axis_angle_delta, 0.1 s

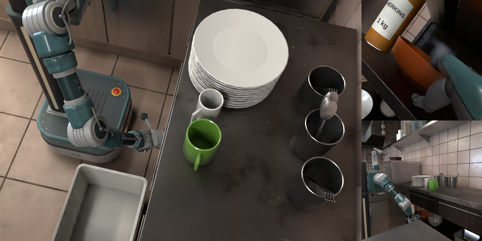R 524 -128 29, 56 31 -77, 66 39 64, 34, tips 15 23 124, 21 71 126, 4 72 126, -12 72 122, -28 76 109. Camera 505 -822 1485, -2 45 -89, 98 20 8

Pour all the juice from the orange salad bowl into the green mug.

position: -0.1 0.0 -0.1; rotation: 0.72 0.67 -0.18 0.3; gripper: 2.4; thumb: 0.0 0.4 0.1; index: 0.0 -0.7 0.0; middle: 0.0 -0.6 0.0; ring: 0.0 -0.5 0.0; little: 0.1 0.0 0.0
